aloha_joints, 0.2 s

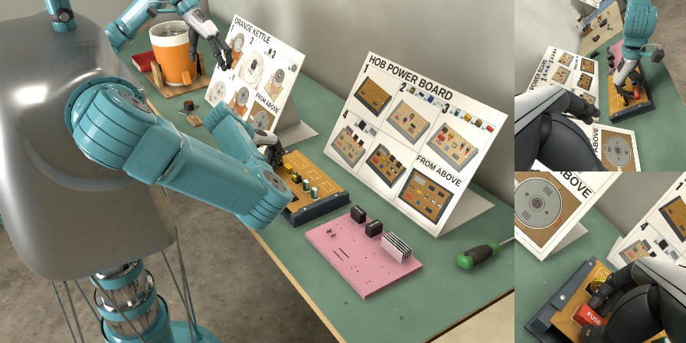R joints 49 9 -80 99 6 -88 80, 433 43 52, 4 5 -100, 100 3 4, 20, tips 15 30 124, 24 65 125, 6 65 125. L joints 35 52 -6 116 88 -96 -27, 413 285 263, 0 0 -100, -42 91 0, 96, tips 15 12 123, 21 -106 124, 4 -106 125. Torso joints 346. Base. Camera -37 -891 808, 35 72 -60, 87 -48 -8
[0.613, 0.906, -0.100, 2.017, 1.533, -1.670, -0.479, 1.00, 0.015, 0.012, 0.123, 0.021, -0.106, 0.124, 0.004, -0.106, 0.125, 0.855, 0.154, -1.397, 1.722, 0.103, -1.527, 1.401, 0.21, 0.015, 0.030, 0.124, 0.024, 0.065, 0.125, 0.006, 0.065, 0.125, 0.346, 0.000, 0.000, 0.000]

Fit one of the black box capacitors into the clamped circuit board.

[0.613, 0.905, -0.101, 2.017, 1.533, -1.670, -0.479, 1.00, 0.015, 0.012, 0.123, 0.021, -0.106, 0.124, 0.004, -0.106, 0.125, 0.855, 0.154, -1.397, 1.722, 0.103, -1.527, 1.401, 0.24, 0.015, 0.029, 0.124, 0.024, 0.066, 0.125, 0.006, 0.066, 0.125, 0.346, 0.000, 0.000, 0.000]
